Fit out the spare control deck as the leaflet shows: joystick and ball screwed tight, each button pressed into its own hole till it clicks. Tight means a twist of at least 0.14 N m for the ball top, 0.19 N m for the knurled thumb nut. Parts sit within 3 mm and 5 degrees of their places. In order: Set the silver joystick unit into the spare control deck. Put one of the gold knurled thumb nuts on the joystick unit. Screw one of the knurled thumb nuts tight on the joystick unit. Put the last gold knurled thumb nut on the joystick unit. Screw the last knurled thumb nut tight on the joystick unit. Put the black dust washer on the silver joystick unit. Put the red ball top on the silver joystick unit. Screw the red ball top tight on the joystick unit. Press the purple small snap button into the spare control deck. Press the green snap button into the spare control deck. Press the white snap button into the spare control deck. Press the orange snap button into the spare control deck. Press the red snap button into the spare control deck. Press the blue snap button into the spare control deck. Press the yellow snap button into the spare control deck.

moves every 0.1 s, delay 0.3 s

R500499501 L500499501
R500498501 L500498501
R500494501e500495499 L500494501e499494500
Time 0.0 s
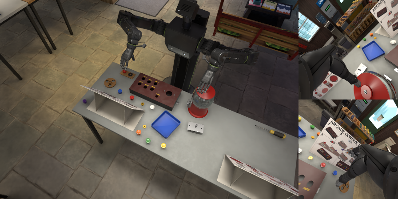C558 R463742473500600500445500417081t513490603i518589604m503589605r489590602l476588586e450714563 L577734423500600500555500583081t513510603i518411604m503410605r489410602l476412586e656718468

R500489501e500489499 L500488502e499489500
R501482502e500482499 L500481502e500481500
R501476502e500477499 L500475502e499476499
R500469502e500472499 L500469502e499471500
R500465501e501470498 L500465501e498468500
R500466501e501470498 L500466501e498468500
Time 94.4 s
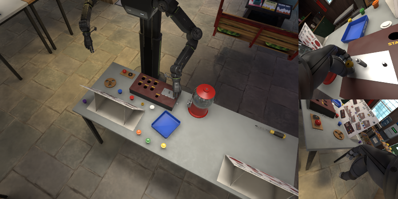C558 R374786559500600500521500402050t513508604i520571606m505571605r492534556l482533550e372726653 L545806455501600499498501600018t513475604i520445605m505444605r492466552l483467547e579731537

L505497498498530500500t501491498i500503499r500499498l500499498
L504497498498532500500t501489497i499504499
L503498498499540500500t500488497r500499498
L502498499499550501500t498488496l500499499
L501498499499560502500t496489496i499506498r500499499
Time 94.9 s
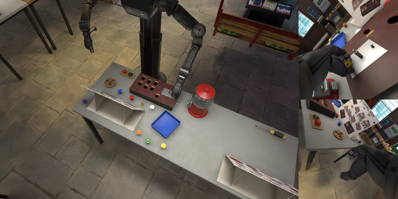C558 R373786559500600500521500402050t513508604i520571606m505571605r492534556l482533550e372726653 L545806456500600500553500585017t515475604i520446605m504444605r492465548l482466544e582717528

L501498499499563503500t496491497i499505498m500505498
L500498500500548503500t498497499i500502499m500502499
L499498500500525503500t500501500i499500500m500499500r500501500l500501501
L499498500500492501500t500502500i500499500m500499500
L500498501500464500500t499502500i500498500m500498500
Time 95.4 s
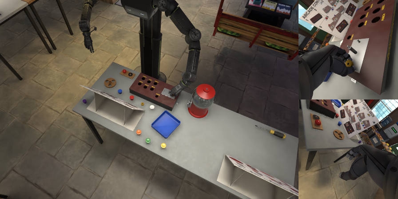C558 R373786559500600500521500402050t513508604i520571606m505571605r492534556l482533550e372726653 L546806455500600499595500532017t517474604i520444605m504444605r492464547l482465543e575726526

L500498502500450500500t498502500i500497500m500497500
L500498502500447501500m500499500e533472517
L499498502499449501500
L499499502499455501500t499501500r500500501
L498499503499463502500l501500501
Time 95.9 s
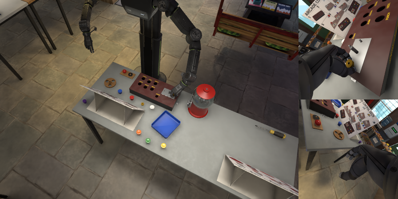C558 R374786559500600500521500402050t513508604i520571606m505571605r492534556l482533550e372726653 L546806455500600499586500551024t517477604i520441605m504441605r492465547l481466544e576726527

L497498503499469503500r500500501e506493504
L497498503499471503500r500500501
L498498501499468502500t499501500m500499500r500501503l500501502
L499498500499457500500t498502500m501499500r500501504l500502502
L501498498499444500500l500501502
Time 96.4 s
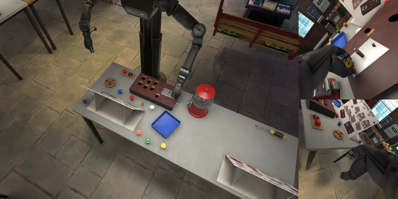C558 R373786558500600500521500402050t513508604i520571606m505571605r492534556l482533550e372726653 L545806455500600500548500588025t516478604i520441605m504441605r492465548l482466544e582716528

L503498498498434499500
L504497499497434499500t498498500i500502500m500499500r500500504l500500504
L504498500498453499500t498497500i500504500
L502498501498480499500i500504500
L502499501500514499500t500497500i500504500e509489498
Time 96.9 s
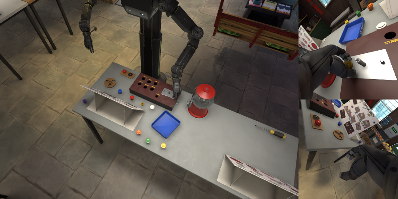C558 R373786559500600500521500402050t513508604i520571606m505571605r492534556l482533550e372726653 L544806455499600500487500599027t514480604i520441605m505440605r492466552l482467547e580728535

L501500501500541499500t500501500i500501500
L500500502501559500500t501496499i500502499m500503499r500500499l500500499
L500500502500564500500t501491498i499504499m500505499r500500497l501500498
L501498501500556501500t501487496i499506498m500507498
L503498500499544501500t501489497l501500498
